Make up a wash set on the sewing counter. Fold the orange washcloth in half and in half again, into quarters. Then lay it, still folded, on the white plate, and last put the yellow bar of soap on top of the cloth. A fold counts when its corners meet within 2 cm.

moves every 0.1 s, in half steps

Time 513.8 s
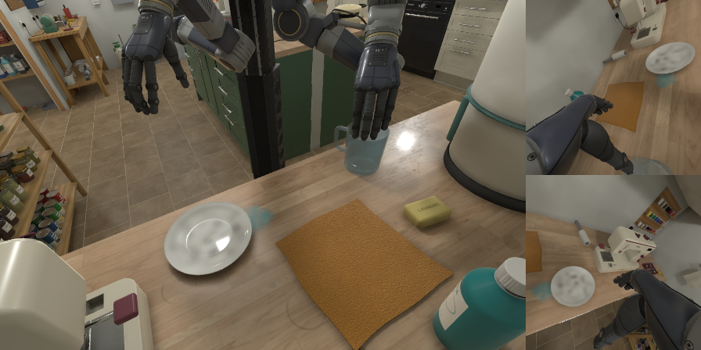C541 R447548373500600500466500406096t515488623i521606624m504606625r487607622l472604602e474551449 L544572371500600500534500594096t515512623i521394624m504394625r487393622l472396602e581574443

R499498504 L499498504
R499494504 L499492504
R499480504e500482500 L499480502e501482498
R497464503e498464499 L498464501e501466498
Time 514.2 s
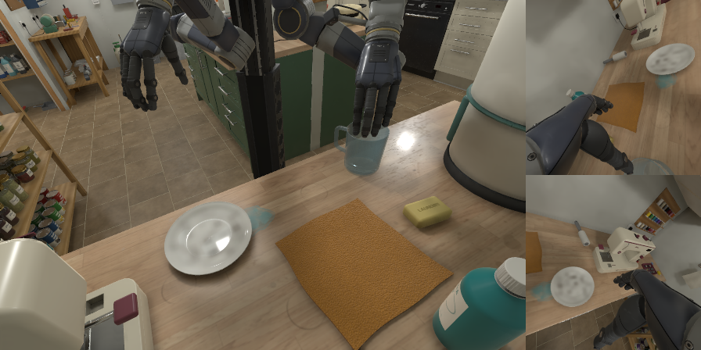C541 R447545373500600500466500406096t515488623i521606624m504606625r487607622l472604602e474549449 L544569371500600500534500594096t515512623i521394624m504394625r487393622l472396602e581572443

R499450504e499454498 L497450503e501454496
R499452504e499454498 L498450506e501456496
R499456504e499458498 L499456504e501460498
R499462502e498462499 L499460502e500462500
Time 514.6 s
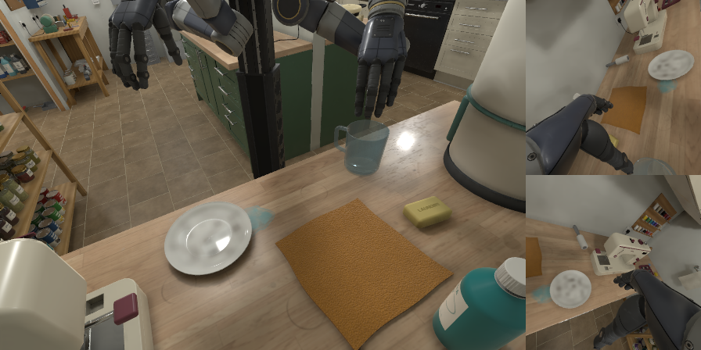C541 R447535373500600500466500406096t515488623i521606624m504606625r487607622l472604602e474539448 L544559371500600500534500594096t515512623i521394624m504394625r487393622l472396602e581563442

R498464501e500462500 L499462502e498462501
R497472503e501468504 L498472501e496470507
L497488503
hold
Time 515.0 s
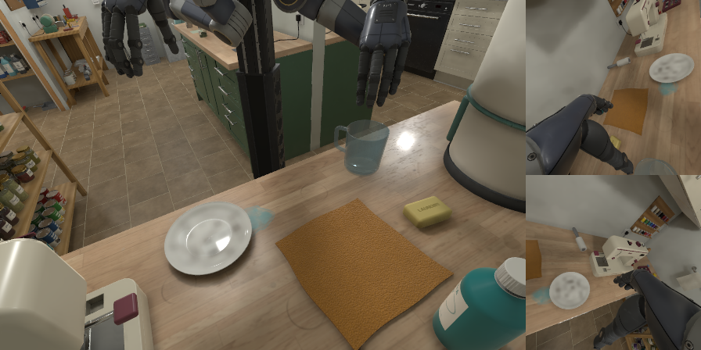C541 R447531373500600500466500406096t515488623i521606624m504606625r487607622l472604602e474533449 L544554371500600500534500594096t515512623i521394624m504394625r487393622l472396602e581556443

L499498504
R499496502
hold
L501502498500498500500t500495501i500504501m500505500r500505500l500503502
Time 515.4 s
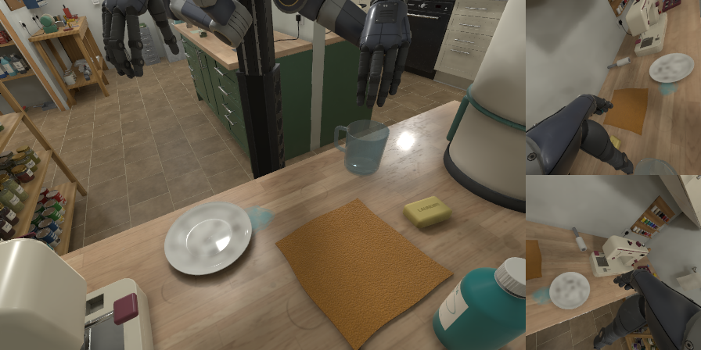C541 R447531373500600500466500406096t515488623i521606624m504606625r487607622l472604602e474533449 L544554371500600500534500594096t515512623i521394624m504394625r487393622l472396602e581557443

L504514480498486499500t500489501i500512501m500512500r500512500l500509505
L507528462498474499500t500489501i500512501m500512500r500512500
L511538451498468499500t500487500i500512500m500512500r500512500l501509504
L512540447498464499500t500488500i500511500m500512500r500512500l501510503
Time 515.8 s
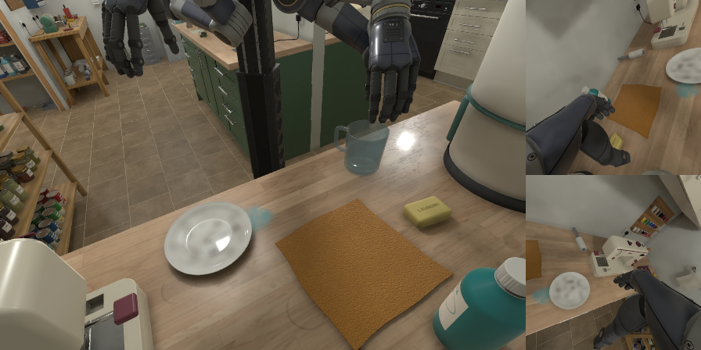C541 R447531373500600500466500406096t515488623i521606624m504606625r487607622l472604602e474533449 L546561362500600500515500599073t515497624i521409626m504408625r488408622l472406607e579559441

L510540445498464499500t500495500i500499500m500503500r500506500l500507502
L510538445496464499500t500487500i500506500m500504500r500507500l500507501
L512540447496464499500t500496500i500504500m500504500
L512540447496464499500i500503500e484506476
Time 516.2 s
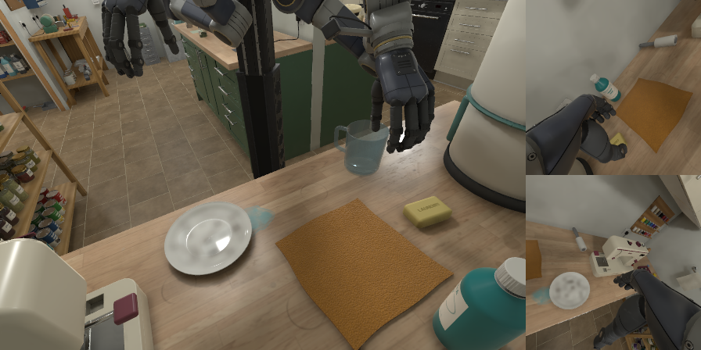C541 R447531373500600500466500406096t515488623i521606624m504606625r487607622l472604602e474533449 L549570349500600499487501599056t515487624i521416626m504415625r488416622l473415609e575562436

L512546447496466499500t500499500i500501500m500501500e483504474
L512552447496466499500t501484498i500507499m500503499e479508473
L512564447498466499500t500501500i500503500m500501500
L511576451498468499500
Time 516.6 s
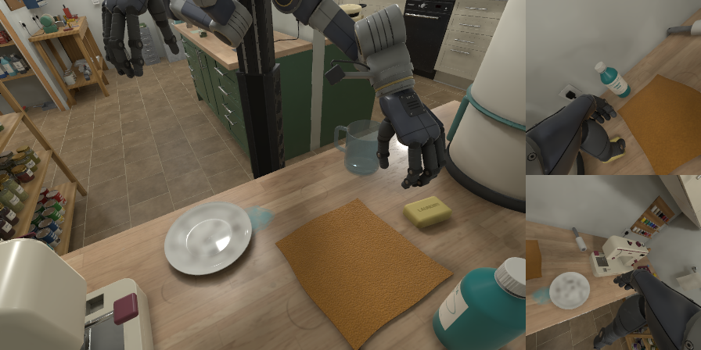C541 R447531373500600500466500406096t515488623i521606624m504606625r487607622l472604602e474533449 L552583337501600498463502593048t516482624i521420625m504418625r488417622l473415609e570563431

L507584462498474499500
L503586476498482499500i500499500e475524499
L501578490498490499500t500501500e481524507
L501568498e484524512
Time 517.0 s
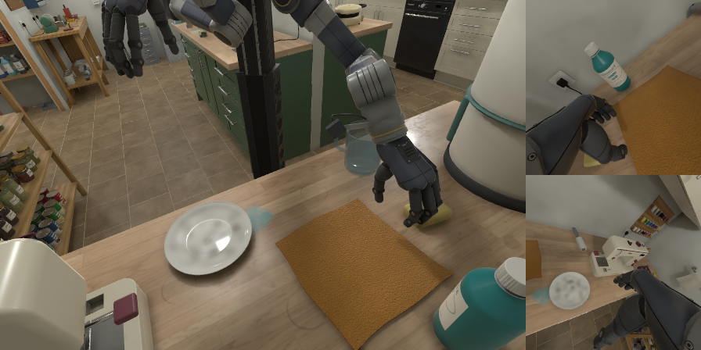C541 R447531373500600500466500406096t515488623i521606624m504606625r487607622l472604602e474533449 L552600332501600498453503588056t515489624i521418626m504417625r488417622l473415609e565568430

L500556500498498499500e486520511
L499544502e489514507
L499524504
hold
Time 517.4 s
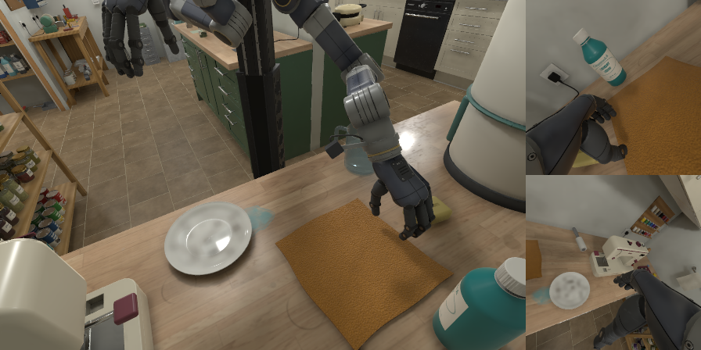C541 R447531373500600500466500406096t515488623i521606624m504606625r487607622l472604602e474533449 L553610332502600497452503588056t515489624i521418626m504417625r488417622l473415609e562572432

hold
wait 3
L497494503
hold
L499496504
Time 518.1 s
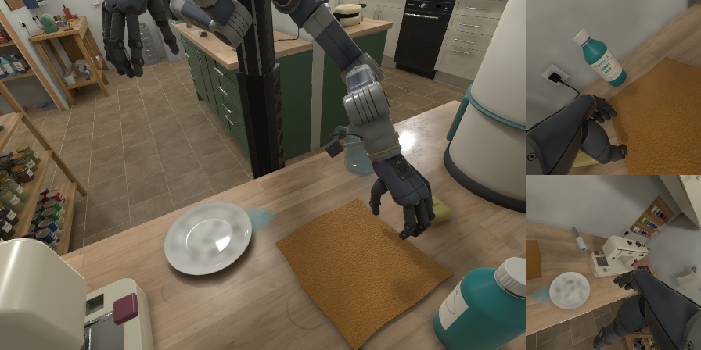C541 R447531373500600500466500406096t515488623i521606624m504606625r487607622l472604602e474533449 L552609332502600497452504588056t515489624i521418626m504417625r488417622l473415609e562572432

hold
hold
L499502502
L497518495500502500500
L495534488500504500500
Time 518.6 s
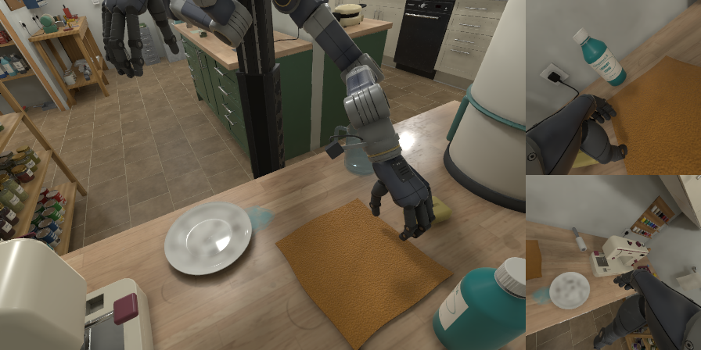C541 R447531373500600500466500406096t515488623i521606624m504606625r487607622l472604602e474533449 L553611331502600497452503588056t515489624i521418626m504417625r488417622l473415609e562572432

L496538493
L498530499498502499500
hold
hold
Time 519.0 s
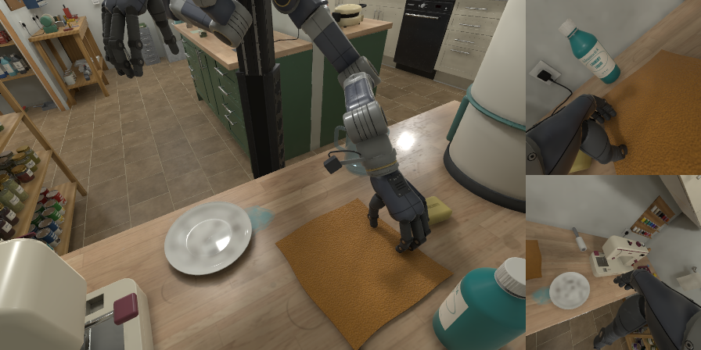C541 R447531373500600500466500406096t515488623i521606624m504606625r487607622l472604602e474533449 L552617330502600497454504589056t515489624i521418626m504417625r488417622l473415609e560574432

L499500504
L499504502
L499504502
L499506504
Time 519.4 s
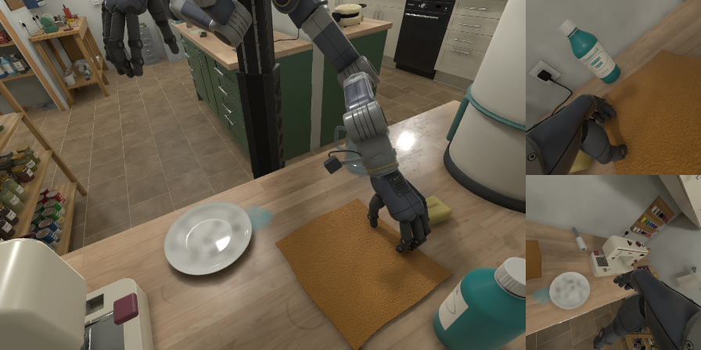C541 R447531373500600500466500406096t515488623i521606624m504606625r487607622l472604602e474533449 L552618330502600496454504589056t515489624i521418626m504417625r488417622l473415609e560574432

hold
hold
L499506502
Lt499500500
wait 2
Lt500495500i500505500m500505500r500505500l500505500
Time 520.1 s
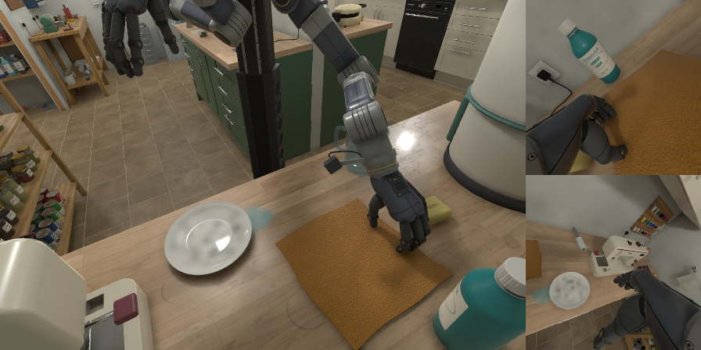C541 R447531373500600500466500406096t515488623i521606624m504606625r487607622l472604602e474533449 L552618330501600497454504589056t515489624i521418626m504417625r488417622l473415609e560574432

hold
Li500505500m500505500r500505500l500505500
Lt500495500i500505500m500505500r500505500l500505500
Lt500495500i500506500m500505500r500505500l500505500
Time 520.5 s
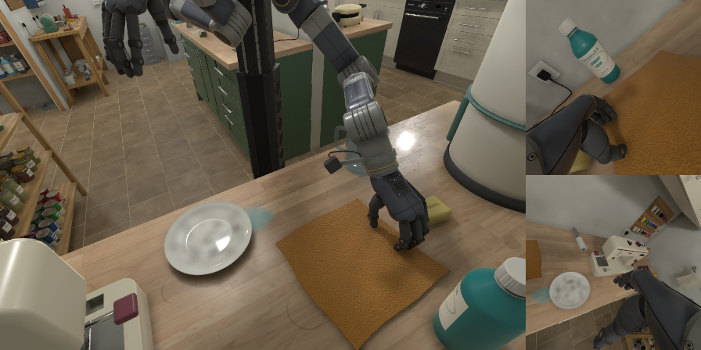C541 R447531373500600500466500406096t515488623i521606624m504606625r487607622l472604602e474533449 L552618330501600497454503589049t515488624i521423626m504423625r488423622l473421609e560574432

Li500506500m500505500r500505500l500505500
Lt500499500i500506500m500505500r500505500l500505500
Li500506500m500505500r500505500l500505500
Li500507500m500505500r500505500l500505500
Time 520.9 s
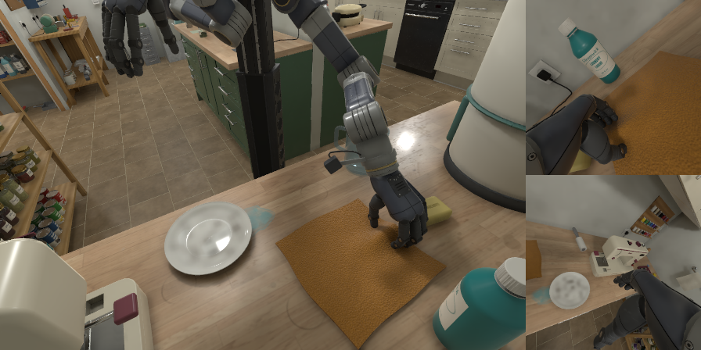C541 R447531373500600500466500406096t515488623i521606624m504606625r487607622l472604602e474533449 L552618330501600497454504589042t515487624i521430626m504430625r488429622l472428609e560574432

Li500507499m500505500r500505500l500505500
L499508504i500507499m500505500r500505500l500505500
L499506504t500499500i500506499m500505500r500505500l500505500
Li500505500m500505500r500505500l500505500
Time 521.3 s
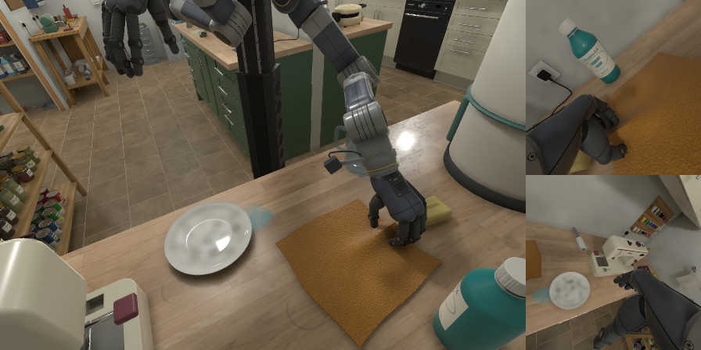C541 R447531373500600500466500406096t515488623i521606624m504606625r487607622l472604602e474533449 L552618330501600497454504589035t515487624i521438625m504436625r488435622l472434609e560574432

Li500504500m500505500r500505500l500505500
Li500504500m500505500r500505500l500505500
Li500505500m500505500r500505500l500505500
L499508504m500505500r500505500l500505500
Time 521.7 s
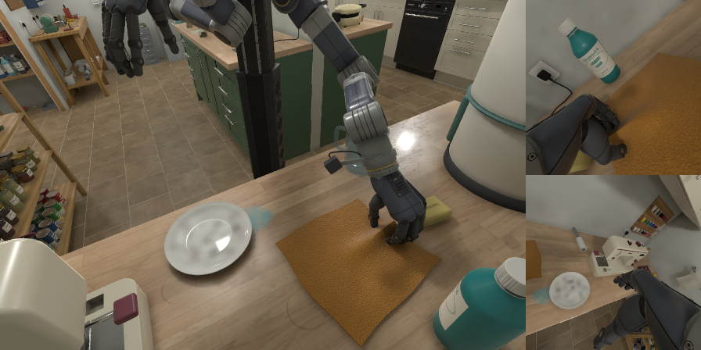C541 R447531373500600500466500406096t515488623i521606624m504606625r487607622l472604602e474533449 L552618330501600497454504589030t515488624i521443625m504442625r488442622l472440609e560574432

Li500505500m500505500r500505500l500505500
L499506504i500505500m500505500r500505500l500505500
Li500505500m500505500r500506500l500505500
Li500505499m500505500r500506500l501505500
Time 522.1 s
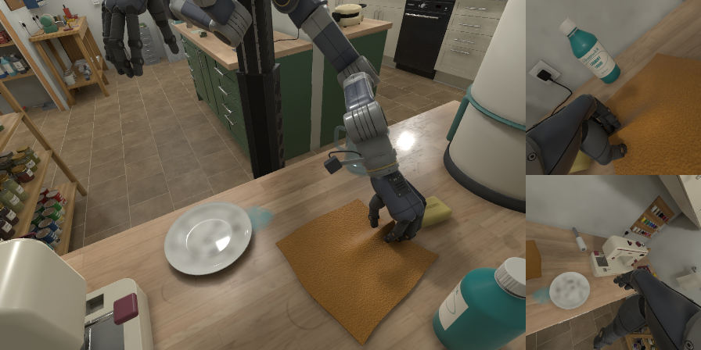C541 R447531373500600500466500406096t515488623i521606624m504606625r487607622l472604602e474533449 L552618330502600497454504589024t515487624i521448626m504448625r488448622l472446609e560574432

Li500505499m500505500r500505500l501505500
Lt500492500i500501500m499500500
Lt501475497i499508497m500503498
L499508504t503460490i498516493m501507496
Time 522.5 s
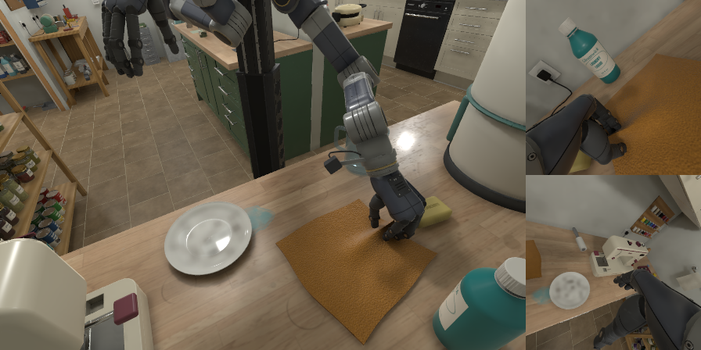C541 R447531373500600500466500406096t515488623i521606624m504606625r487607622l472604602e474533449 L552618330502600497454504589019t515486624i521452625m504451625r488453622l473451609e560574432

Lt504455483i497521488m501511494
Lt504463484i498519489m501511495
Lt504463484m500509496
hold
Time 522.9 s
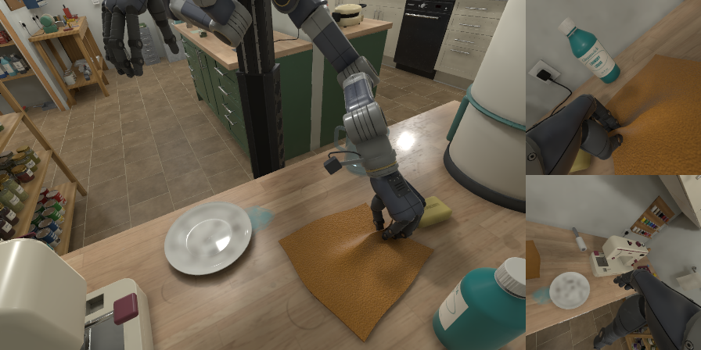C541 R447531373500600500466500406096t515488623i521606624m504606625r487607622l472604602e474533449 L552618330502600496454504589000t515470623i521454624m505456623r488453622l473451609e560574432

Lt504464484i497520489
Lt505464484
hold
Lt504463483
L499492502501500498500
L499470502507498490500
